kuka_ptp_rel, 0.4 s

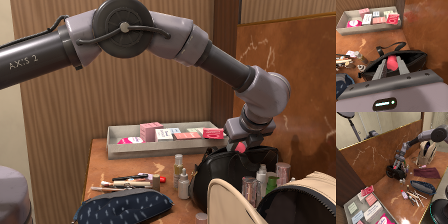R joints -2 63 57 32 74 42, 671 208 156, 10 71 -70, 99 -1 14, 33. Torso joints 120. Camera 325 -524 443, 19 95 -23, 98 -20 0

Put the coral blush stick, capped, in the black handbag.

PTP_REL {A1 -0.19, A2 1.04, A3 -1.01, A4 -0.31, A5 0.05, A6 -1.10}
GRIP(23.5)
